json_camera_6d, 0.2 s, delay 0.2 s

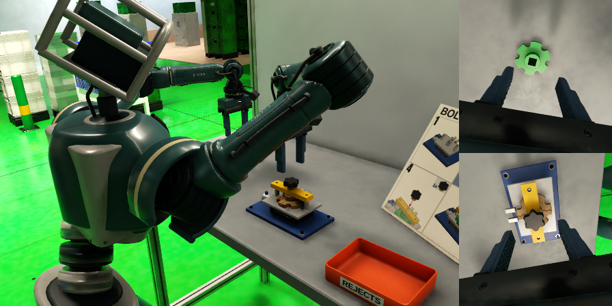R 151 23 987, 7 93 37, -73 30 -62, 63. L 24 -77 1378, 6 93 37, -80 27 -54, 62. Base. Camera 555, -6 -93 -37
{"right": {"position": [0.151, 0.023, 0.987], "rotation": [0.684, 0.226, -0.693, -0.726, 0.297, -0.620], "gripper": 0.063}, "left": {"position": [0.024, -0.077, 1.378], "rotation": [0.598, 0.261, -0.758, -0.799, 0.271, -0.538], "gripper": 0.062}, "base": [0.000, 0.000, 0.000]}

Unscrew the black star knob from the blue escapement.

{"right": {"position": [0.150, 0.023, 0.990], "rotation": [0.646, 0.241, -0.724, -0.760, 0.284, -0.584], "gripper": 0.065}, "left": {"position": [0.024, -0.076, 1.378], "rotation": [0.598, 0.261, -0.758, -0.799, 0.270, -0.538], "gripper": 0.062}, "base": [0.000, 0.000, 0.000]}
